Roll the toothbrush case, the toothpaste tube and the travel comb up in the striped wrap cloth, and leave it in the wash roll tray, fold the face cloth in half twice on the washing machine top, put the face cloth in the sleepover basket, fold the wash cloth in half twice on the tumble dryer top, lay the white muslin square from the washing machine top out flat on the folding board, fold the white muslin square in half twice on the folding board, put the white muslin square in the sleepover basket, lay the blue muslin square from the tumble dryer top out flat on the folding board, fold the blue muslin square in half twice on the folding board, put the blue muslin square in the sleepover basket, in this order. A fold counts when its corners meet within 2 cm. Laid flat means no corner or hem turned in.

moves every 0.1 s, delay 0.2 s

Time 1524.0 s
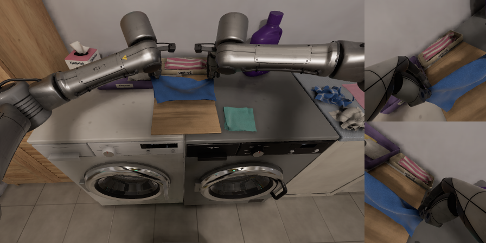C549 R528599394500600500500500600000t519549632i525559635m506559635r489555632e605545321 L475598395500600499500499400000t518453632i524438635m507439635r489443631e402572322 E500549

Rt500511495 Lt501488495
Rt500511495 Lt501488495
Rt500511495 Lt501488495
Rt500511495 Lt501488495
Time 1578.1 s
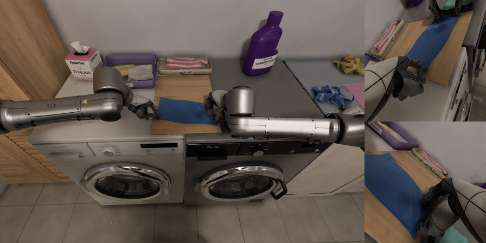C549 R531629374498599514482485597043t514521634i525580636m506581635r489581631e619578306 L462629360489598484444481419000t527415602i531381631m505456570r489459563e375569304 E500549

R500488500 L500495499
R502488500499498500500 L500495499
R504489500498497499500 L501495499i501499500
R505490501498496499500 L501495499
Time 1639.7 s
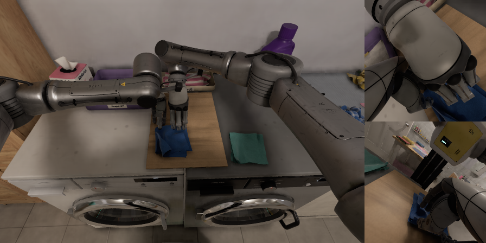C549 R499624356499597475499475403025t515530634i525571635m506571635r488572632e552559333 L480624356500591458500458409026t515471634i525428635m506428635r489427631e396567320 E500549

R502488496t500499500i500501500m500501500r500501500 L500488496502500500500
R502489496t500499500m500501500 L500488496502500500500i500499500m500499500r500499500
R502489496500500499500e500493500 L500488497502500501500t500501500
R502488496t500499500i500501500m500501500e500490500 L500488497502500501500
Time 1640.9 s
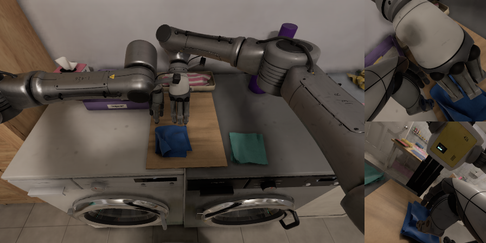C549 R501613354500597475499475403035t514525634i525577635m506577635r488577632e557552334 L479613355500594465500465406035t514475634i525424635m506424635r489423631e394561320 E500549

B477504500
B462506500
B451507501
B446507501
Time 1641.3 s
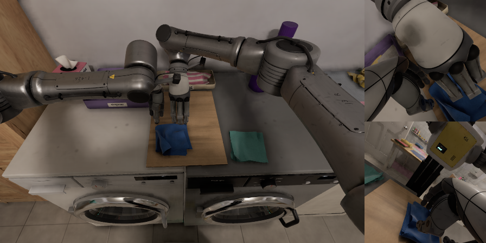C549 R500614353500597474499474403035t514525634i525577635m506577635r488577632e557552331 L479614354499593464500464407035t514475634i525424635m506424635r489423631e393561318 E500549

B449507500
B458506500
B473505501
R501502503 L501502503500500500500 B488502501
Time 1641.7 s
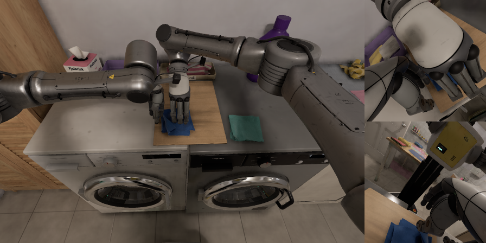C548 R501613355500597475499475403035t514525634i525577635m506577635r488577632e557552335 L479613355500594465500465406035t514475634i525424635m506424635r489423631e394562321 E500549

L501501502
hold
hold
hold
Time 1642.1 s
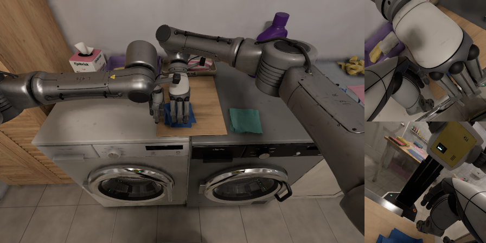C549 R501614355500597475499475403035t514525634i525577635m506577635r488577632e557553334 L479613355500594465500465406035t514475634i525424635m506424635r489423631e394562321 E500549

hold
hold
hold
hold
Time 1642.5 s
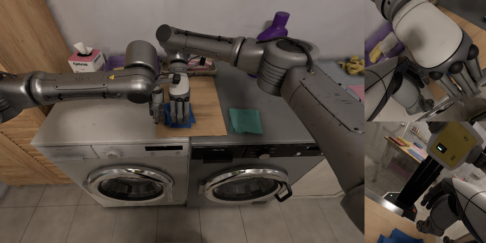C549 R501613354500597475499475403035t514525634i525577635m506577635r488577632e557552334 L479613355500594465500465406035t514475634i525424635m506424635r489423631e394562320 E500549

hold
R502498498500501500500r501501500 Lt500501500i500499500m500499500r500499500
R509494500502507500500t500499500 L499497500502501500500
R517490503504514499500i500501500m500501500r500501500 L497496502503503500500i500499500m500499500r500499500
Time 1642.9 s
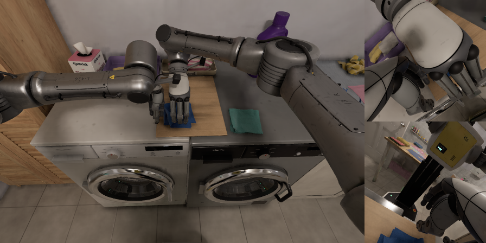C549 R501613354500597475499475403035t514525634i525577635m506577635r488577632e557552333 L479613355500594465500465406035t514475634i525424635m506424635r489423631e394562320 E500549

R522487504504517499500t500499500r500501500 L496496503503504500500
R522487504504518499500t500499500i500501500m500501500r500501500 L496496502503504500500t500501500i500499500m500499500r500499500
R521487505504518499500t500499500m500501500e535487496 L496496502504503500500
R520488505504518499500t500499500i500501500m500501500r500501500 L496496502504503500500t500501500i500499500m500499500r500499500
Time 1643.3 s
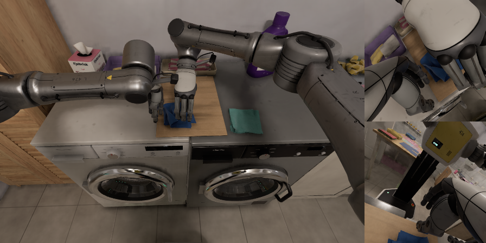C549 R506610356498598479483479404037t514524634i525577635m506577635r489578632e568549333 L477612356499595468497468405037t514476634i525423635m506423635r489422631e392561319 E500549

R520488504504518499500t500499500 L495496502504503499500t500501500
R520488504504518500500 L495496503504504499500
R516491503503518499500 L496497502503504500500
R512494502502517498500e521492492 L497498501502504500500
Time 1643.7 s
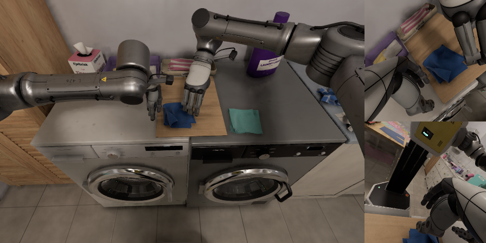C549 R514606359495599487458486410039t514524634i525578635m506578635r489579632e584544330 L475611357498596473492473404039t514477634i525422635m506422635r488421632e389561317 E500549

R509496501502517498500e519491492 L496499500502504500500
R508496501502518499500e520494492 L496500500503504499500
R508497500502518499500e520495491 L496499500503505499500
R509497500502518498500e518493491 L497499500502505500500
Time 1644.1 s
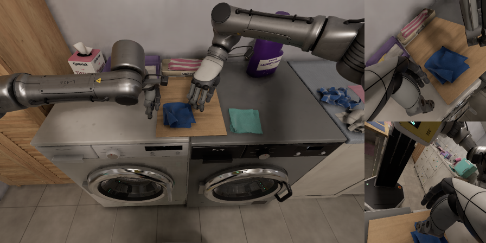C549 R519603360495600492436491424039t514523634i525578635m506578635r489579632e595539326 L473610359496597477486477404039t514477634i525422635m506422635r488421632e386560316 E500549

R508497500501518498500e517492490 L497499500502504500500
R507496500501518498500 L496499501502504499500
R507497500502518498500 L495499501502504499500
R508497500502518498500 L495499501502504500500
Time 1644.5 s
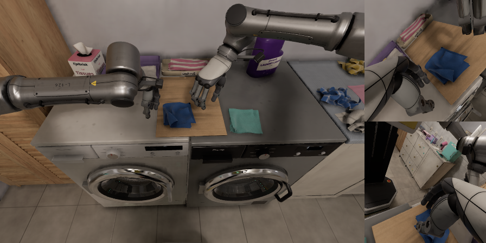C549 R523602361496600495418494444039t514523634i525578635m506578635r489579632e604535322 L472610359496598481479480404039t514477634i525422635m506422635r488421632e384560314 E500549

R508497500502517498500 L496499501503504500500
R508497501502517499500e512489490 L497500501503505499500
R506500501502518499500e510489491 L497500501502505499500
R504502501501518500500e508490492 L497500500502504499500
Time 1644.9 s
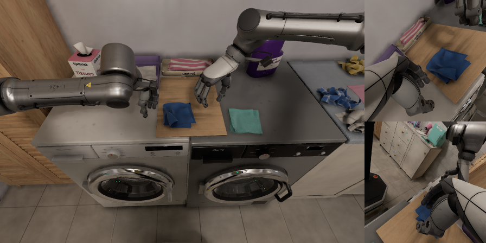C549 R526601362499600498406499467039t514523634i525578635m506578635r489579632e611531317 L470610360495599484473484405039t514477634i525422635m506422635r488421632e381560312 E500549

R503503501500518500500e507493493 L497500500503504499500
R503504502500518500500 L498501501503504499500
R503505502501518500500 L497500501503504499500
R503505501501518500500 L497500501503504499500
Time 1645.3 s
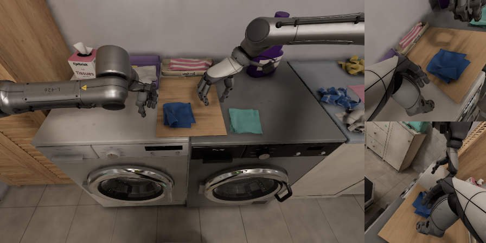C549 R528602363500600499400500493039t514523634i525578635m506578635r489579632e615526312 L469611361496599488467487407039t514477634i525422635m506422635r488421632e379561310 E500549

R503504501501518500500e500486496 L497501500502504499500
R502504501501518500500 L498501500502504499500
R502505501501518500500 L497500501503504499500
R502506501501518501500 L498500501503504498500
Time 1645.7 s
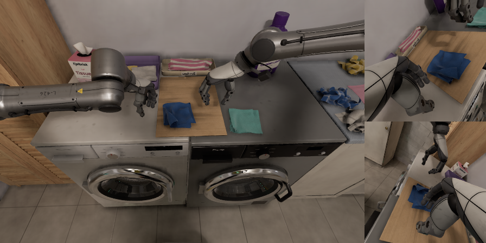C549 R529604365500600500402500520039t514523634i525578635m506578635r489579632e617521310 L468611362496600492461491408039t514477634i525422635m506422635r488421632e377562308 E500549

R502508501501518501500 L498501501502504498500
R501510500501518501500 L498501501502504499500
R500511499501518502500 L498501501502505499500
R500510500502518502500 L498501500502505499500
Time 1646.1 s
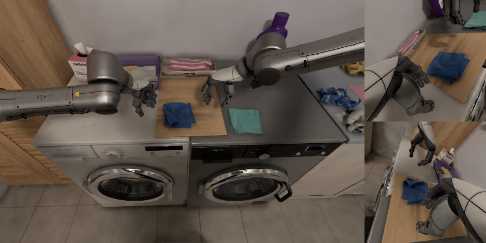C549 R530607366499600500411499545039t514523634i525578635m506579635r489579632e617517308 L467612363498600496455495411039t514477634i525422635m506422635r488421632e375563306 E500549

R501510500502518502500 L498501500502504499500
R500510500502517502500e508530500 L498501500502504499500
R500506500502511502500
R500502500501504501500 L499500500
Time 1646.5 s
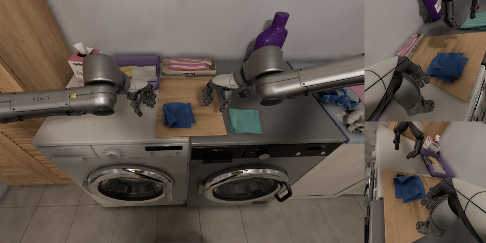C549 R530612366498600502426497567039t514523634i525578635m506579635r489579632e622529307 L466613364499600499449498414039t514477634i525422635m506422635r488421632e373563304 E500549

R500500499
L500499499
L500499499501500500500
hold
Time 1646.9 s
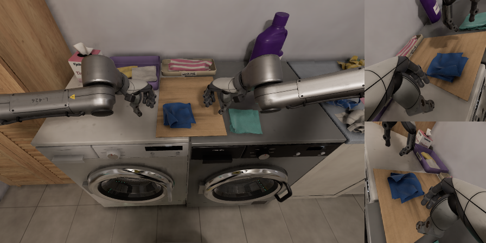C549 R530614367497600504433495574039t514523634i525578635m506579635r489579632e623534307 L466613365500600500447500415039t514477634i525422635m506422635r488421632e372563303 E500549

hold
hold
hold
R492501498499493498500 L495498498500503500500
R484504498498487496500 L490497497500505500500
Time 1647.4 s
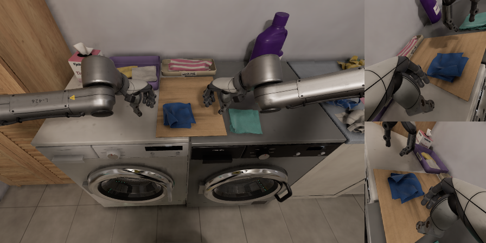C549 R530614367497600504432495573039t514523634i525578635m506579635r489579632e623534307 L466613365500600500447500415039t514477634i525422635m506422635r488421632e372563303 E500549

R480506498497484496500 L486497497499506499500
R481506498497484496500 L486498498499506499500
R482506498497484495500 L487498498500507500500
R482506498497485495500 L488497497500507500500
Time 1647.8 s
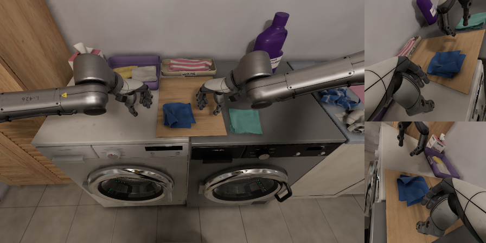C549 R524616366501600500420501560039t514523634i525578635m506578635r489579632e617530312 L462613364500600500441500419039t514477634i525422635m506422635r488421632e369561300 E500549

R482506498497485495500 L487497497500506500500
R482507498498484495500e459482516 L487498497500505500500
R481509499499485495500e461492516 L487498497500505500500
R481511500499485494500 L488498497500505500500
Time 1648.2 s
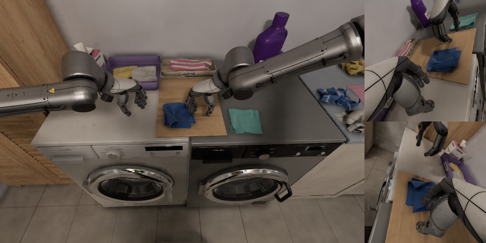C549 R517619366508600497409509540039t514523634i525578635m506578635r489579632e603521319 L456612363500600500434500425039t514477634i525422635m506422635r488421632e365557296 E500549

R481512501498485494500 L488499497500504500500
R483512500498485494500 L489500497499504500500
R489508499 L493499498
R497502499500497499500 L499498498500501500500
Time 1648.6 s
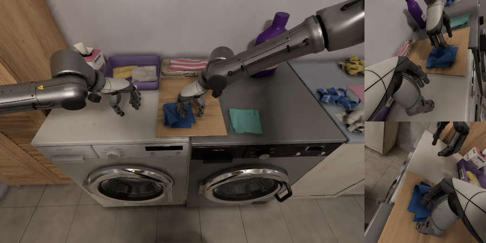C549 R509624366517598497403517518039t514523634i525578635m506579635r489579632e589521326 L451612362500600500429500430039t514477634i525422635m506422635r488421632e362554292 E500549

hold
hold
hold
hold
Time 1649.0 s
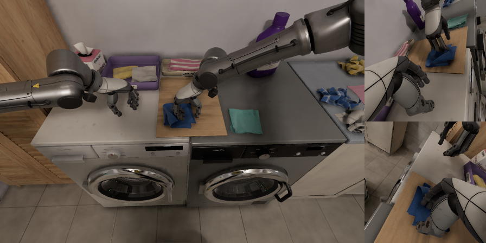C549 R507625366519598497403519512039t514523634i525578635m506579635r489579632e586524328 L450612362500600499428500431039t514477634i525422635m506422635r488421632e361552291 E500549

hold
hold
hold
R497500498500499500500 L501499499
R493500498
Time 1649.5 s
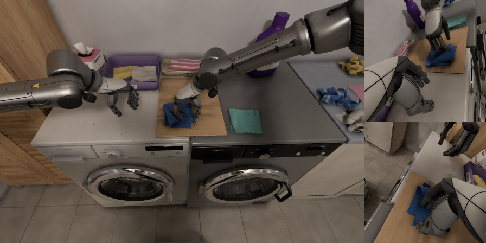C549 R507625366519598497403519513039t514523634i525578635m506579635r489579632e586524327 L450612362500600499428500431039t514477634i525422635m506422635r488421632e361552291 E500549

R491499498501498500500
R490498498
R490499497500499500500e489501503
R490499497500499500500
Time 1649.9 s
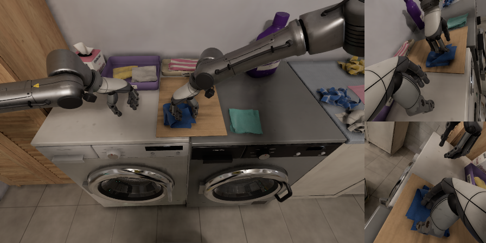C549 R504625366519598498402520511039t514523634i525578635m506579635r489579632e584524328 L450612362500600499428500431039t514477634i525422635m506422635r488421632e361552291 E500549

R491499497500498500500
R491499497
R491500498500499501500
R491500498501499501500
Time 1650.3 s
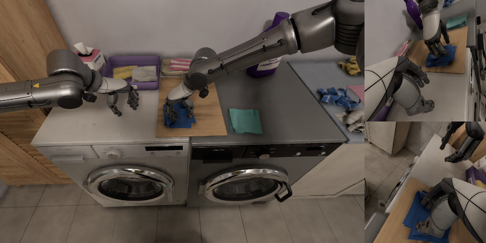C549 R499625365520598498402520508039t514523634i525578635m506579635r489579632e580524329 L450612362500600499428500431039t514477634i525422635m506422635r488421632e361552291 E500549

R491500497500499500500
R491499497
R490499498
R491499498
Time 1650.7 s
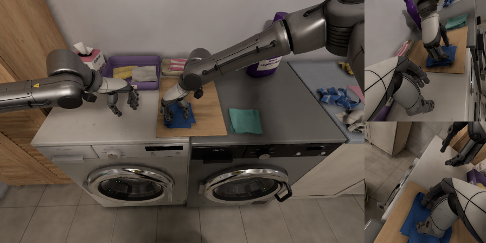C549 R495626365520598499402520507039t514523634i525578635m506579635r489579632e577525330 L450612362500600499428500431039t514477634i525422635m506422635r488421632e361552291 E500549

R491500498
R490500497
R490499497e489502502
R492499498e490500501
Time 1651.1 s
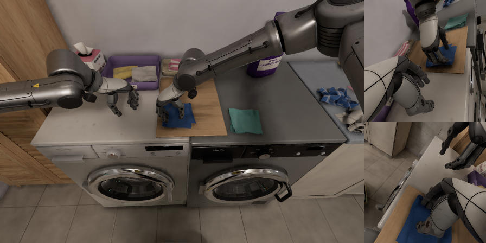C549 R491626365520598498402520507039t514523634i525578635m506579635r489579632e573526331 L450612362500600499428500431039t514477634i525422635m506422635r488421632e361552291 E500549

R496499498
R499499498
hold
hold
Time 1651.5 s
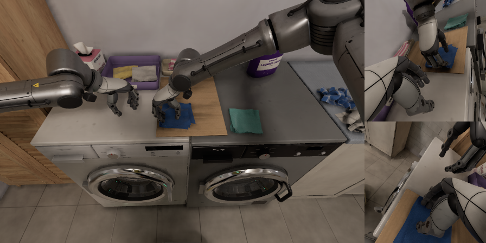C549 R488626364520598498402520507039t514523634i525578635m506579635r489579632e570525331 L450612362500600499428500431039t514477634i525422635m506422635r488421632e361552291 E500549

R501486499501502503500
R503475499502506505500
R509478501503510507500
R515489503503513507500
R518496504502515507500
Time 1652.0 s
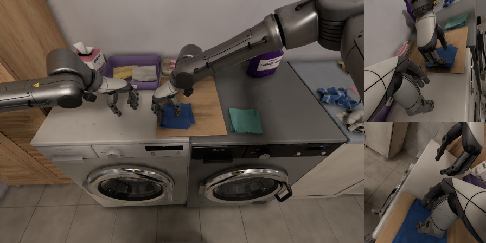C549 R488621364516599499402516511039t514523634i525578635m506579635r489579632e572521330 L450612362500600499428500431039t514477634i525422635m506422635r488421632e361552291 E500549

R518498503502516507500
R518499502502515507500
R518499501503515507500e544534495
R519498502503516507500
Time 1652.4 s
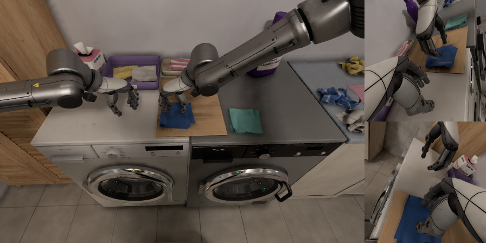C549 R494617366506600501405506532039t514523634i525578635m506579635r489579632e581517327 L450612362500600499428500431039t514477634i525422635m506422635r488421632e361552291 E500549

R518498503503516507500
R517499504503515507500
R517501503504515507500
R515504501505516507500
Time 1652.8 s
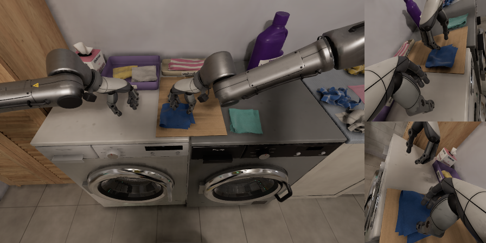C549 R500617368497600504415495552039t514523634i525578635m506579635r489579632e599531324 L450611362500600499428500431039t514477634i525422635m506422635r488421632e361552291 E500549

R513506500506516506500
R511507500506515506500
R511508500507515506500
R511508500507515506500
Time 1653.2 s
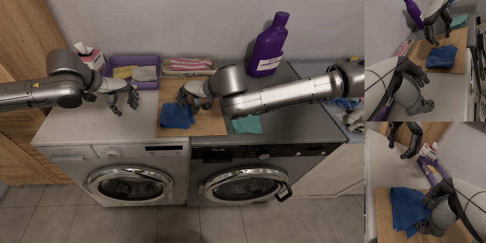C549 R506618369490599512430484569039t514523634i525578635m506579635r489579632e610548318 L450611362500600499428500431039t514477634i525422635m506422635r488421632e361552291 E500549

R511508500507514505500
R507505499504509503500
hold
hold
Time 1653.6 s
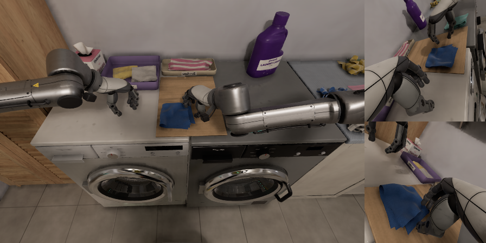C549 R510621370485596524448471580039t514523634i525578635m506579635r489579632e615564313 L450611362500600499428500431039t514477634i525422635m506422635r488421632e361552291 E500549

Li500499500
Lt501493501i501488501m500495502r500499500
Lt507462495i502463496m500476504r500487501
Lt511439484i503443484m500440494r498468500
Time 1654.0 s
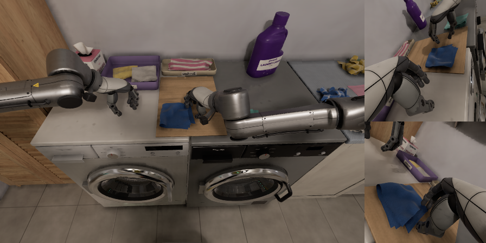C549 R511621370485595526450470581039t514523634i525578635m506579635r489579632e616566313 L450612362500600499428500431039t514477634i525421635m506422635r488421632e361552291 E500549

Lt514433469i503442472m499426477r494438484
Lt510453470i501466478m498444473r493441475
Lt506477481i500486488r495461476
Lt501497498i500495494m499496496r498491493
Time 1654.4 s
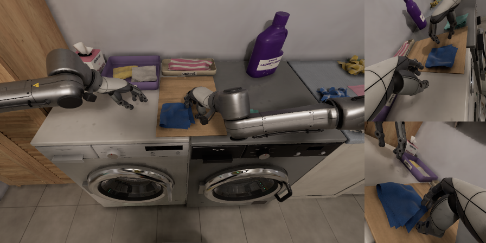C549 R511621370485595526450470581039t514523634i525578635m506579635r489579632e616566313 L450611362500600499428500431041t525420621i528363621m506362631r486384631e361552291 E500549

Lt500502502i501501501m500507507r500503503
Lt499505502i502509508m500554524r502532519
Lt499508499i502524519m501604501r505586510
Lt498513497i502528519m501604449r507604465
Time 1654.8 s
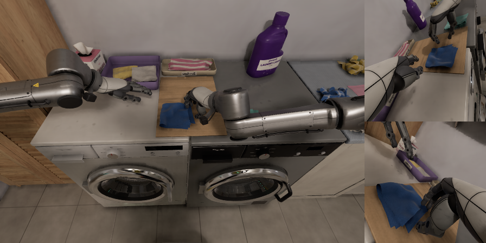C549 R511621370485595526450470581039t514523634i525578635m506579635r489579632e616566313 L450611362500600499428500431040t529400606i529348608m505340616r481350611e361552291 E500549

Lt498512498m501560437r506572438
Lt499505498m500513460r503522446
Lt499504501i500504502
Lr500498493
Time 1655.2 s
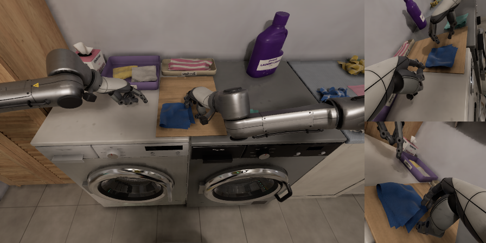C549 R511621370485595526450470581039t514523634i525578635m506579635r489579632e616566313 L450611362500600499428500431000t528411602i531377629m506457584r489460587e361552291 E500549

L501499499
L504500497500501501500t500501500m501500497
L508501494499501501500
L510502493499501501500
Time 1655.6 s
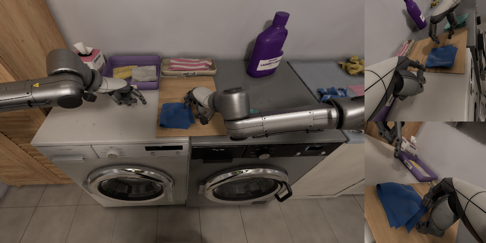C549 R511621370485595526450470581039t514523634i525578635m506579635r489579632e616566313 L450612362500600499428500431000t527414603i531381631m505457575r490459564e361552291 E500549

L509502493499501502500m500500497
L509502493499501502500
L509502493499501501500
L509502493498501501500m500500497
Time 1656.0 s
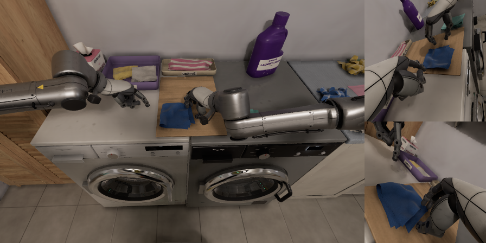C549 R511621370485595526450470581039t514523634i525578635m506579635r489579632e616566313 L453612360498600498427497432000t527414602i531381631m506457574r489459564e362553293 E500549

L509502493498501502500e507500509
L510502493499501502500e507500509
L509501494499501502500m501500497
L509502493
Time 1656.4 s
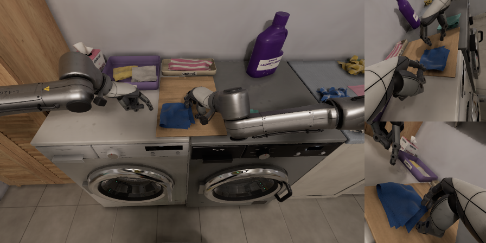C549 R511622370485595526450470581039t514523634i525578635m506579635r489579632e616566313 L456614357496600495426494433000t527414602i531381631m505457572r489459564e364554295 E500549

L509501493499501501500
L509502493499501501500m500500498
L511502494499501501500
L518507495500502500500
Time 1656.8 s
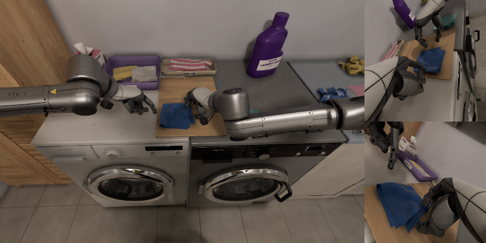C549 R511622370485595526450470581039t514523634i525578635m506579635r489579632e615566313 L460615355494600494425491434000t527414602i531381631m506457571r489459564e366555298 E500549

L524511495501503499500
L527514496
L528514496502502498500
L529514497502502498500
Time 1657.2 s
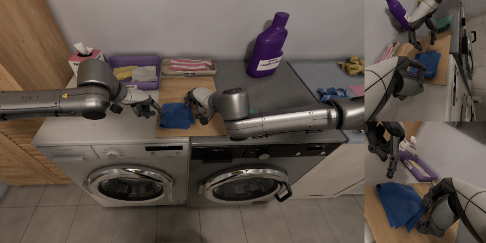C549 R511622370485595526450470581039t514523634i525578635m506579635r489579632e615566313 L467618353493600494423491436000t527414602i531381631m506457571r489459564e370559302 E500549

L526513497502502498500
L516508498
L506502498
R500499499
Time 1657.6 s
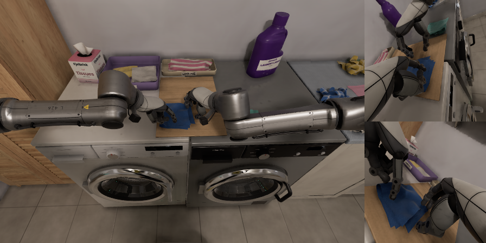C549 R511622370485595526450470581039t514523634i525578635m506579635r489579632e615566313 L479624352495600496422494438000t527414602i531381631m506457570r489459564e378568307 E500549

hold
L500499499
hold
R499502500 L503501499
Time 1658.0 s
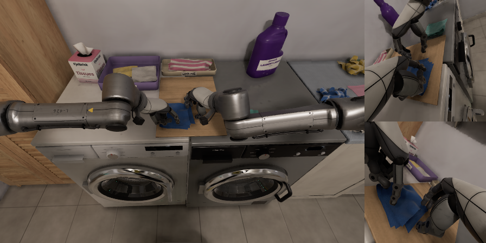C549 R511622370485595526450470581039t514523634i525578635m506579635r489579632e615566313 L480625352496600497421495438000t527414602i531381631m506457570r489459564e378569308 E500549

R497506502 L507503498
R495509503e493505504 L511504498
R495509504 L513504498
R496510503 L511506498
